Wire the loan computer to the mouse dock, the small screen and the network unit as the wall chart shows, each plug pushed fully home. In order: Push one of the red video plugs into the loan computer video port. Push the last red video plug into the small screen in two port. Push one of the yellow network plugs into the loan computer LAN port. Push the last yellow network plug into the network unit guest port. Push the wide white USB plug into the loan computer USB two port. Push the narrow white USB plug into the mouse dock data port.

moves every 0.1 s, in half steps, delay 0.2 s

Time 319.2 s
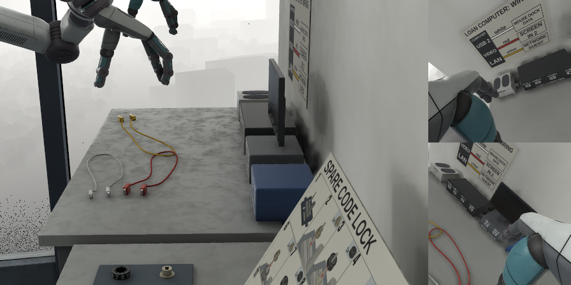C518 R452570590500600500595500532119t521487652i530630654m506630655e350484502 L450561719500600500405500468119t521513652i530370654m506370654e368579779

hold
B500498495
B500491481
B499483463
B498476448
B497471440
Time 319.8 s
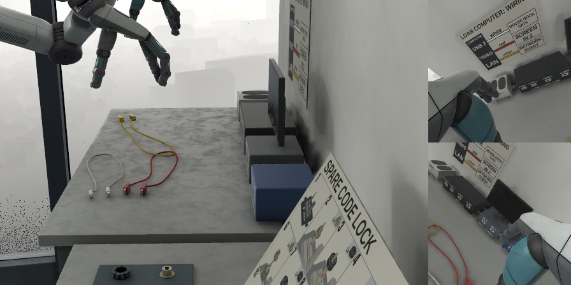C518 R451570583500600499596500528119t521487652i530630654m506630655e347484500 L453561712500600499404500472119t521513652i530370654m506370654e371579776

B497470438
B498473442
B498479452
B499486468
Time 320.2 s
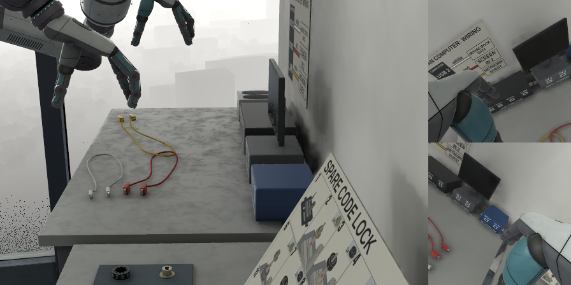C518 R438571539500600500599500511119t521487652i530630654m506630655e322484479 L464561666500600500401500489119t521513652i530370654m506370654e394579747

B500494486
hold
hold
hold
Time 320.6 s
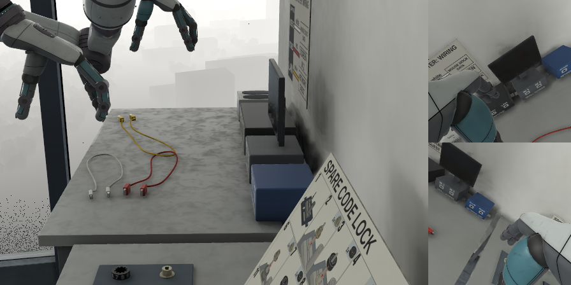C518 R429570522500600501600500503119t521486652i530630654m506630655e305484470 L465561646500600501400500497119t521513652i530370654m506370654e405579728

hold
hold
hold
hold
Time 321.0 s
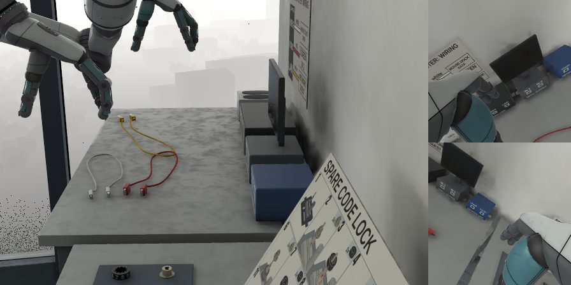C518 R430570524500600500600500503119t521486652i530630654m506630655e306484470 L466561648500600500400500497119t521513652i530370654m506370654e405579729

hold
hold
hold
hold
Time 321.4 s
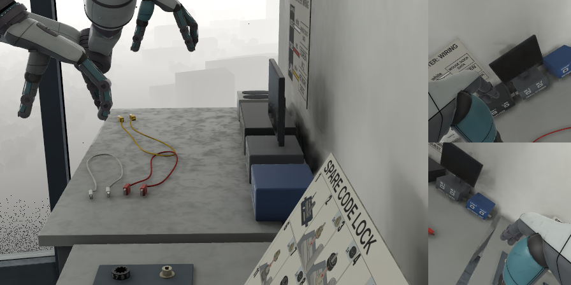C518 R430570524500600500600500503119t521486652i530630654m506630655e306484470 L466561648500600500400500497119t521513652i530370654m506370654e405579729

R500502500 L500502500
Re502498498 Le494496502
hold
Re504498494 L500500500e492492503
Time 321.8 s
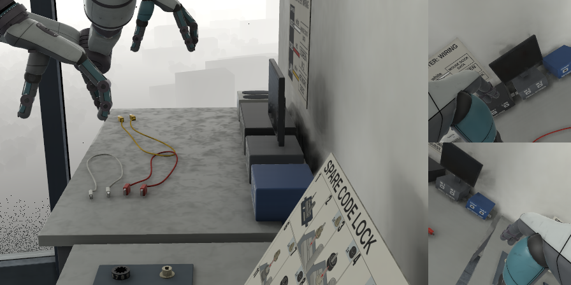C518 R430571524500600500600500503119t521486652i530630654m506630655e306484470 L466561648500600500400500497119t521513652i530370654m506370654e405579729

Re506498494 Le488492505
R500500498e505496492 Le488488505
Re507500491 Le486490505
Re507498491 L500502500e484486507
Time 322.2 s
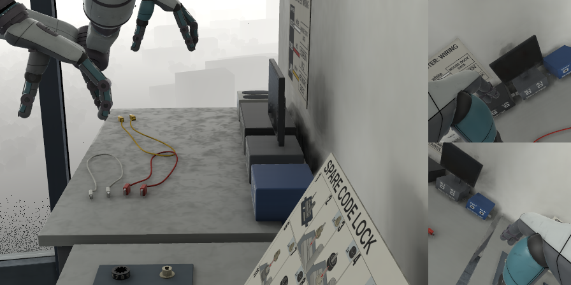C518 R430570524500600500600500503119t521486652i530630654m506630655e307483469 L466561648500600500400500497119t521513652i530370654m506370654e403577730

Re507498489 L500502500e484486507
R500502500e507502489 Le482484507
R500502500e507506487 Le480482507
R500502500e505508488 L500502500e478480508
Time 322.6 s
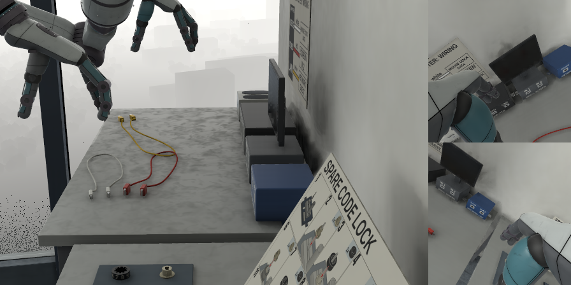C518 R430570524500600500600500503119t521486652i530630654m506630655e308483467 L466561648500600500400500497119t521513652i530370654m506370654e400574731

Re505510488 Le478480508
Re505514488 Le477478508
Re503518488 Le475476508
Re501526486 Le475474508
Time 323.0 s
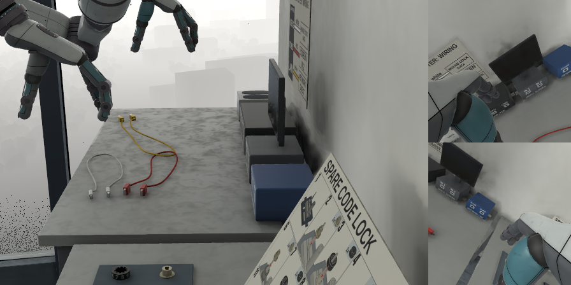C518 R430571523500600500600500503119t521486652i530630654m506630655e309484464 L466562648500600500400500497119t521513652i530370654m506370654e396570733

Re499534488 Le475474508
Re497542488 Le474474506
Re493552490 Le474474506
Re491564493 Le476474506
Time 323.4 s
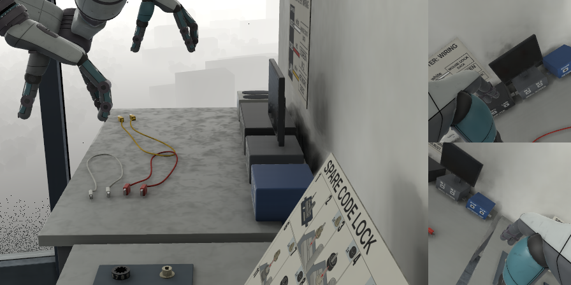C518 R430571524500600500600500503119t521486652i530630654m506630655e309489461 L466562648500600500400500497119t521513652i530370654m506370654e390564734

Re490568497 Le476474504
Re490566501 Le478476502
Re492558505 Le480476501
R498502500e494546506 L498502500e480480501
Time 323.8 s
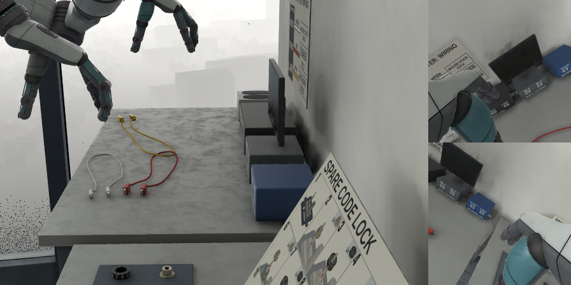C518 R430571523500600500600500503119t521486652i530630654m506630655e307502460 L466562648500600500400500497119t521513652i530370654m506370654e385558735

Re494532506 L500496500e484480501
R500498500e496524506 Le486482501
R500500500e498518506 L500500500e488486499
Re498512504 Le490488499
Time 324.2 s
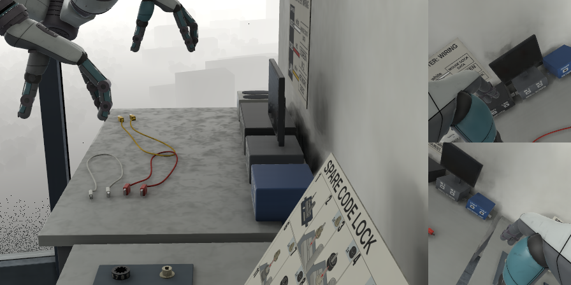C518 R430571524500600500600500503119t521486652i530630654m506630655e306512461 L466561648500600500400500497119t521513652i530370654m506370654e381553735

L500496500
R500498500 L500498500
hold
hold
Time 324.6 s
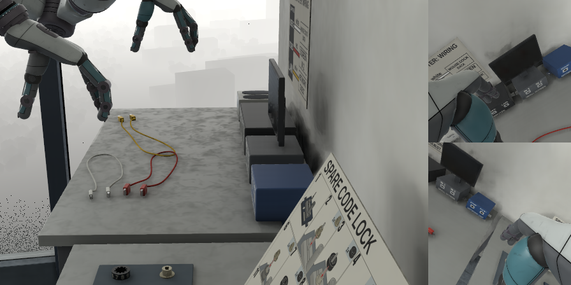C518 R430571524500600500600500503119t521486652i530630654m506630655e305515462 L466561648500600500400500497119t521513652i530370654m506370654e379551735

hold
hold
Le498492502
Le503472516
Le508450529
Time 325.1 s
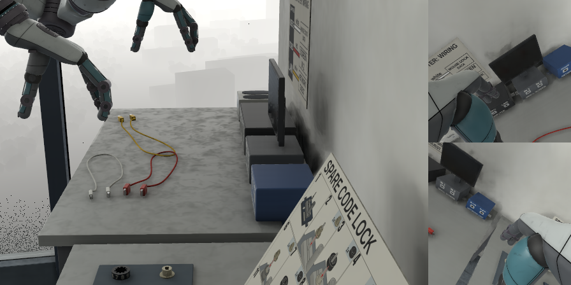C518 R430570523500600500600500503119t521486652i530630654m506630655e305515462 L466561648500600500400500497119t521513652i530370654m506370654e379551735

Le510444533
Le512442531
Le510440529
Le510440527
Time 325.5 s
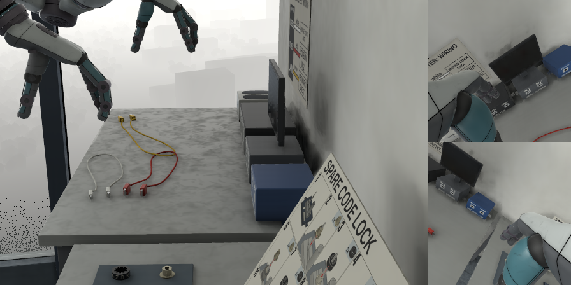C518 R430570523500600500600500503119t521486652i530630654m506630655e305515462 L466561648500600500400500497119t521513652i530370654m506370654e380542740

R500498500 Le510438523
Le507454518
hold
hold
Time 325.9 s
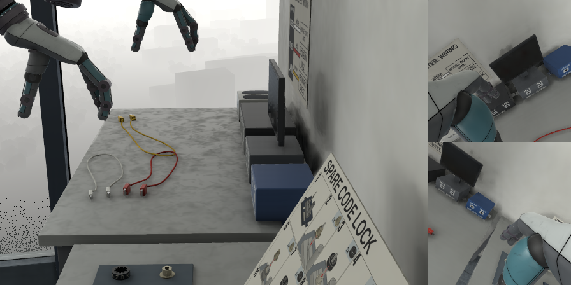C518 R430570523500600500600500503119t521486652i530630654m506630655e305515462 L466561648500600501400500497119t521513652i530370654m506370654e383529746

hold
hold
Li499500500m500503500
Li497500500m500524497
Li494500500m501558479
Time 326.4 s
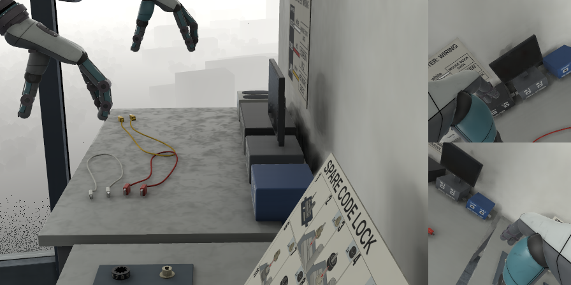C518 R430570524500600500600500503119t521486652i530630654m506630655e305515462 L466561648500600500400500497119t521513652i530370654m506370654e383527747

Li493500499m502568450
Lm502548445
Lm502519460
Lm501504484
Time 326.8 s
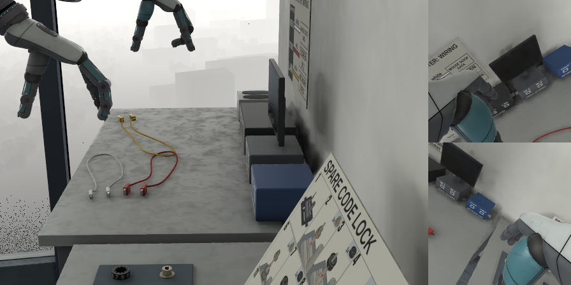C518 R430570524500600500600500503119t521486652i530630654m506630655e305515462 L466561648500600500400500497102t521514652i526371653m506412644e383527747

Lm500501495
Li499501500
L497518486498500500500t500496501i499504500m500500499
L492542467492500499500t500493501i500507500
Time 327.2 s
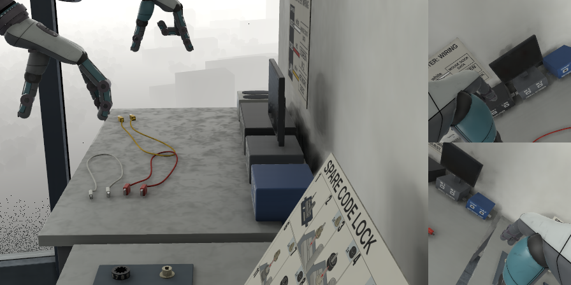C518 R430570524500600500600500503119t521486652i530630654m506630655e305515462 L466561648500600500400500497083t521514652i522374654m508445594e383527747

L491564455482500499500t500490501i500507499e489544491
L492570448472502498500t500490501i500507499
L490574449466502497500t500489500i500507499
L488580449464502497500t500489500i500508500
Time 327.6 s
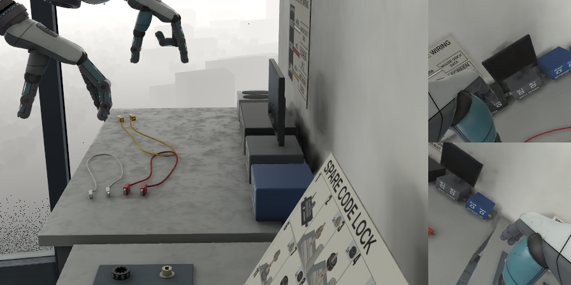C518 R430570524500600500600500503119t521486652i530630654m506630655e305515462 L465567643500600496400500497074t522508653i521382656m508445593e382532745

L488578449462502497500t500489500i500510500
L488576449462502499500t500490500i500511500e456570499
L488576449462500499500t500489500i500511500e458568495
L490574447460500499500t500490500i500511500e457570487
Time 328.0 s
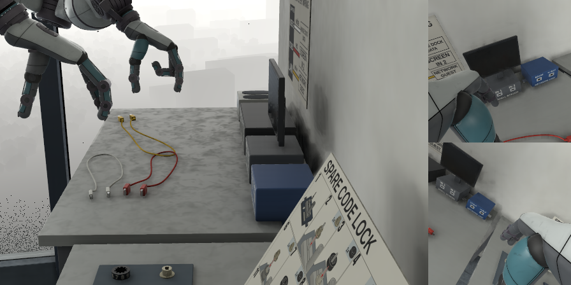C518 R430570524500600500600500503119t521486652i530630654m506630655e305515462 L462586629501595468400501499053t522493653i522394655m508445593e375548744

L492580446460500499500t500490500i501511500e454574479
L494582448462500499500t500491500i501511500e456572473
L495584454468500500500t500490500i501512500
L495580462478500500500t500490500i500505500
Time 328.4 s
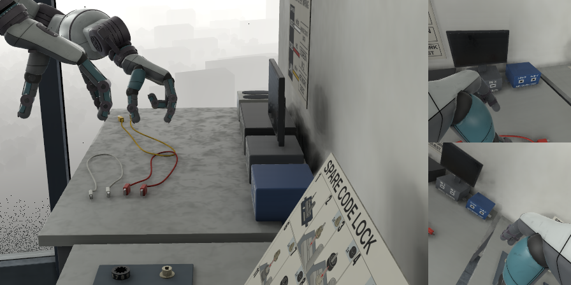C518 R430570524500600500600500503119t521486652i530630654m506630655e305515462 L460602616501582443400500499035t522481653i522407655m508445593e366562741

L498566472488500499500t500490500i501505500
L497556480494500498500t500497499i501505499
L497534490i500501500
L500514496t500499500i500501500
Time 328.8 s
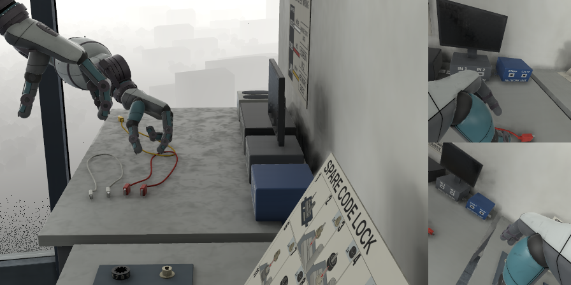C518 R430570524500600500600500503119t521486652i530630654m506630655e305515462 L459618607499572431400499500018t522470654i523417655m508445593e360573735

Lt500497500i500501500
Lt501484497i502515496m500500497
Lt500499500i499500500m500501500
Lt500499500i499500500m500500501
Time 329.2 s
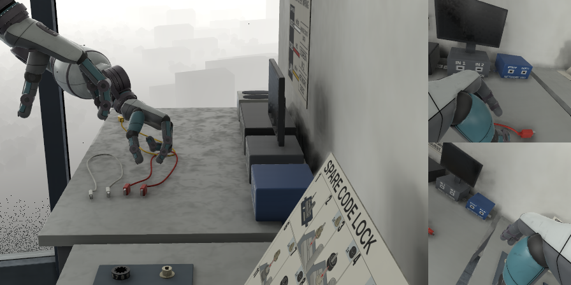C518 R430570524500600500600500503119t521486652i530630654m506630655e305515462 L459622605500571430400500500015t522468653i523419655m508445593e359576732

L500502494t499505502i498491502
L496510474i499496501
L493518454e505516464
L492522440
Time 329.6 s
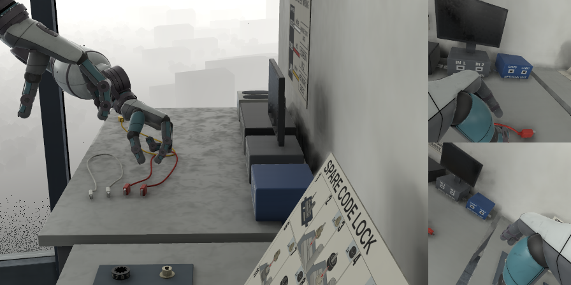C518 R430570524500600500600500503119t521486652i530630654m506630655e305515462 L459622605500571430400500500008t522463653i524423654m508446593e359576732

L494522440
L494530448500502500500
L495532462
L498530476
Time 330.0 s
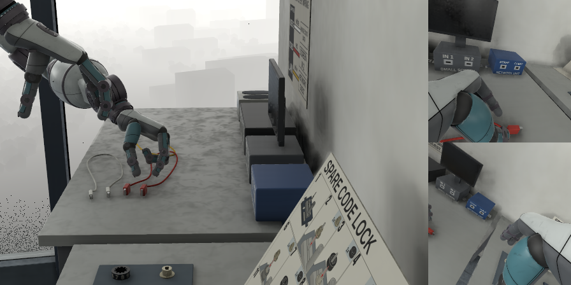C518 R430570523500600500600500503119t521486652i530630654m506630655e305515462 L457627594500571430400500500012t521465654i523419655m508445593e360580723

L499522486
L499510492
hold
hold
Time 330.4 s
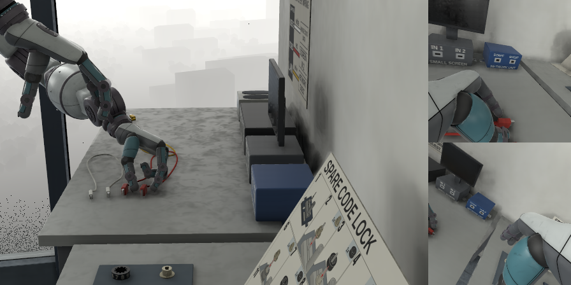C518 R430570524500600500600500503119t521486652i530630654m506630655e305515462 L457633588499571429400500501012t522464654i523419655m508445593e360583716

Lt499501500
Lt499497500i500503500
Lt499494500i501505500
Li501505500
L500504500t499494500i501505500
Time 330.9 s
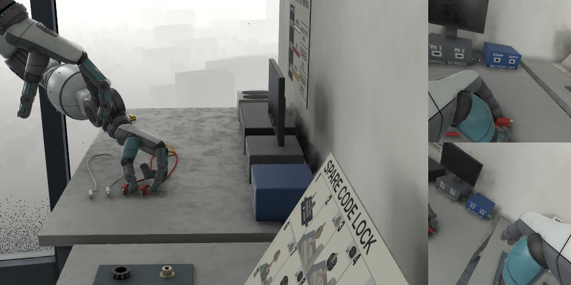C518 R430570524500600500600500503119t521486652i530630654m506630655e305515462 L457633587499571429400500501011t522464653i523420655m508445593e359583716

Lt499494499i501505500
Lt498494499i500505500
Lt498494499i500505500
Lt498498499i500502499
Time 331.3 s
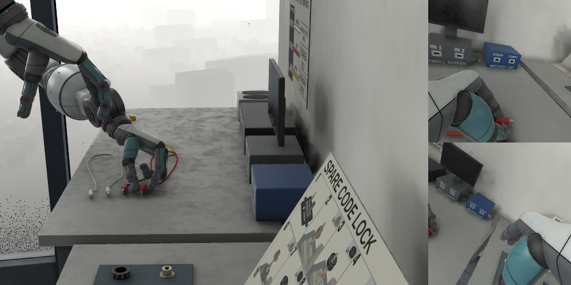C518 R430570524500600500600500503119t521486652i530630654m506630655e305515462 L457633587499571429400500501002t523458654i524426655m508445593e359583716

Lt499492497i501508497m500500497
Lt500486495i503514495m500501496
Lt500482494i503517494
Lm500500496
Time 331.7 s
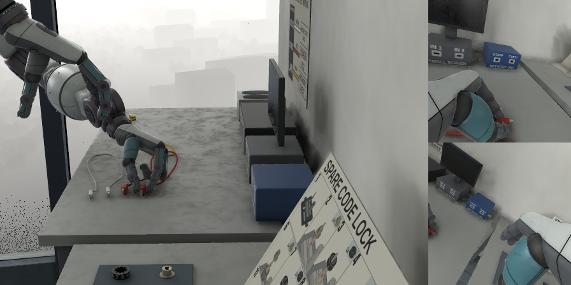C518 R430570524500600500600500503119t521486652i530630654m506630655e305515462 L457633587499571429400500501000t523456653i524429655m508445593e359584715

L500502502m500500496
Lm500500496
L500492500m500500496
L500464500e507490510
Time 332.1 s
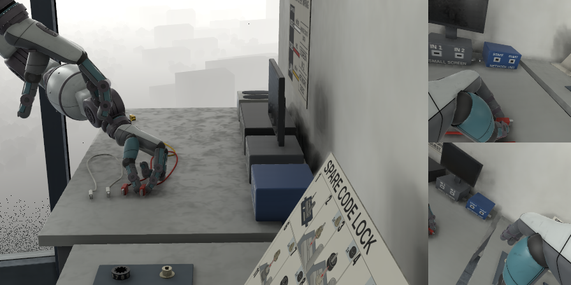C518 R430570524500600500600500503119t521486652i530630654m506630655e305515462 L457634587499571429400500501000t523455653i525430655m508446587e359584716

L502432502500496502500t500487496i502513496m500500496e511484517
L507412520501488510500t501489496i502511496m500500496e514478521
L509418535501480518500t501489497e514480523
L513434545502476522500t501487496i502513495m500499497
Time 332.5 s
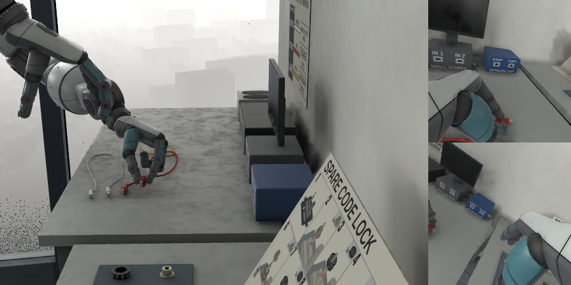C518 R430570524500600500600500503119t521486652i530630654m506630655e305515462 L457628587500571430400500501000t522455653i525430655m509446584e360582717

L511458545502474524500t501485495i502514495
L515468547500474524500t501483494i502516494
L516474549500474526500t502483494m500499499
L516482551498474526500
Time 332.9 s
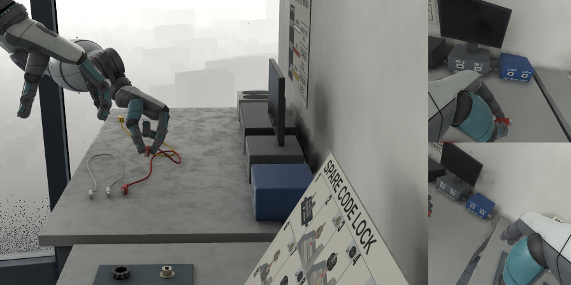C518 R430570524500600500600500503119t521486652i530630654m506630655e305515462 L459612596501571430403485482000t522455653i525430655m509445579e362579721

L516486553496472524500e505490510
L514490555496472524500
L514490553496474524500
L516494551494474525500
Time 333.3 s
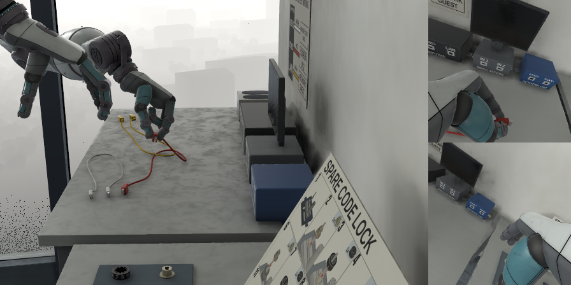C518 R430570523500600500600500503119t521486652i530630654m506630655e305515462 L463607607503570428413466464000t522455653i524430655m509444578e362578723

L518496551492472523500
L516498553492472523500
L512500553490474523500t503484495i503515495
L514500553489474521500t502485495e495498512
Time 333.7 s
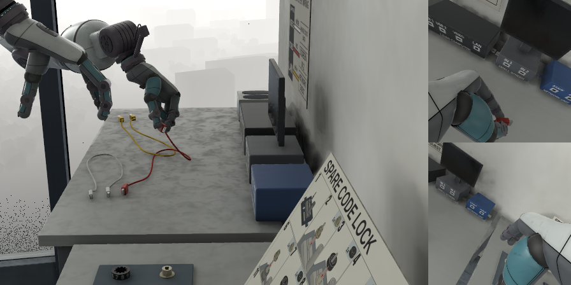C518 R430570524500600500600500503119t521486652i530630654m506630655e305515462 L466605618505567426427452451000t522455653i524430655m509444578e362577725

L514500555487472521500e495498514
L516498557487472519500t502490497i501511496e493500515
L514502557485474519500t501493498i500507497e489504513
L512504557485474517500i500508497e485504513
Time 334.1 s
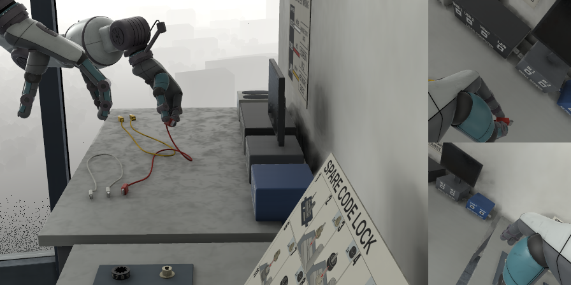C518 R430570524500600500600500503119t521486652i530630654m506630655e305515462 L469605631511560421450435443000t522455653i525429655m509444578e360577728

L510506559483472517500i501507498e483506513
L512506557483472517500i501508498
L514506555483474515500
L512506555481474513500t502491498i502510497
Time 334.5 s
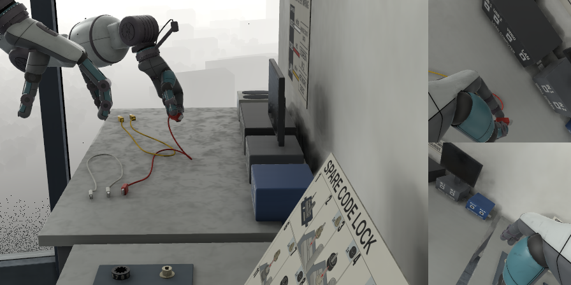C518 R430570523500600500600500503119t521486652i530630654m506630655e305515462 L473605643520553418472422443000t523455653i524429655m509444578e357578731

L510512555481472513500t501493498i501508497
L512514553479472514500t502491498i502509497
L512514551479472512500t502489496i502511496
L512518553479472510500t502487496i502513496
